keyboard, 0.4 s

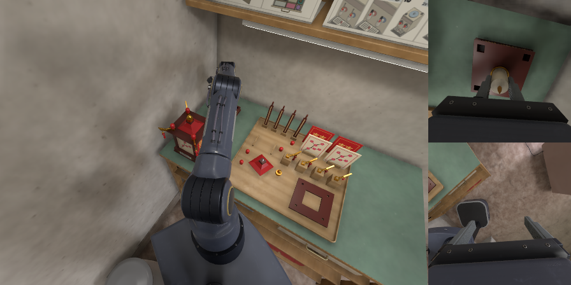R 545 377 -307, 0 100 0, 47 0 -88, 110. L 60 720 766, 0 100 0, 43 0 90, 35. Base. Head 62 55. Camera 793, 0 82 57, 100 0 0

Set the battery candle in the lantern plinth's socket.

R> w1 L> r11 x10
